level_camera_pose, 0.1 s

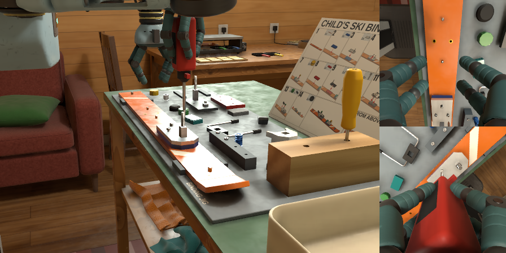R -12 109 867, 0 100 0, -42 0 -91, 16, tips 19 -16 129, 19 16 129, -19 18 130, -19 -19 130. L -95 197 1044, 0 100 0, 94 0 34, 40, tips 19 28 131, 19 -28 131, -19 -28 131, -19 28 131. Base. Camera 1140, 0 30 95, 100 0 0
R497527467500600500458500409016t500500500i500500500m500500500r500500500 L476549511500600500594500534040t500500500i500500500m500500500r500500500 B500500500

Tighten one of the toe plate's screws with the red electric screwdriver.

R497527467500600500458500409001t499522489i501463476m501460473r501541472 Lt500499500
